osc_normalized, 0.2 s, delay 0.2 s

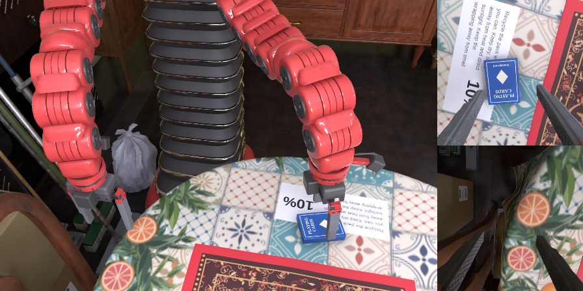R 674 11 77, 0 0 -100, 0 100 0, 80. L 583 451 78, -3 10 -99, 96 30 0, 80. Camera 1046 355 717, -69 -18 -70, -20 98 -5

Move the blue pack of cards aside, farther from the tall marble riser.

[0.000, 0.000, 0.000, 0.000, 0.000, 0.000, -1.00, -0.078, 0.007, -0.203, -0.001, 0.001, -0.007, -1.00]
